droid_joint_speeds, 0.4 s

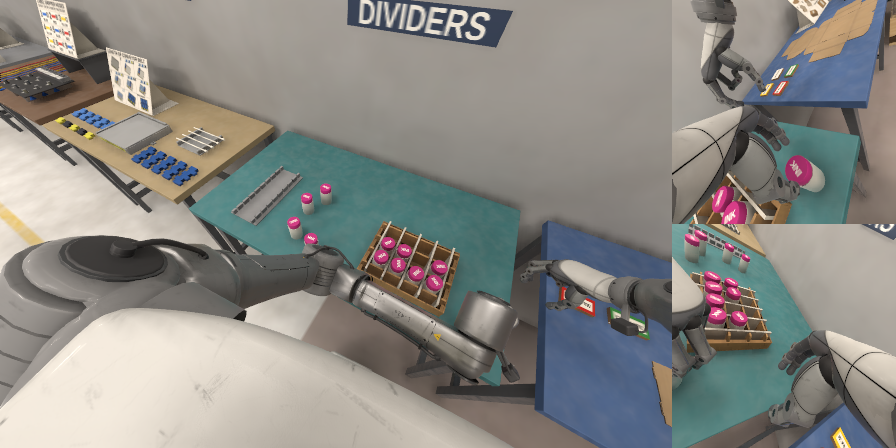R joints 78 87 -125 112 -20 0 102, 517 -363 172, 0 0 -100, 77 63 0, 55, tips 13 15 134, 26 86 136, 7 87 135, -11 43 71. L joints 40 -3 -80 103 8 -84 56, 382 -252 124, 0 1 -100, -71 71 1, 56, tips 13 -14 134, 26 -87 135, 7 -87 136, -11 -43 71. Torso joints 905. Base. Camera 123 26 735, 54 25 -80, 41 -91 0

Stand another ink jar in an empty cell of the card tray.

[0.00, 0.00, 0.00, 0.00, 0.00, 0.00, 0.00, 0.47, 0.000, 0.000, 0.000, 0.000, 0.000, 0.000, 0.000, 0.000, 0.000, 0.000, 0.000, 0.000, 0.07, 0.06, -0.14, -0.08, 0.01, 0.16, 0.16, 0.46, 0.000, 0.000, 0.000, 0.000, 0.000, 0.000, 0.000, 0.000, 0.000, 0.000, 0.000, 0.000, -0.001, 0.000, 0.000, 0.000]
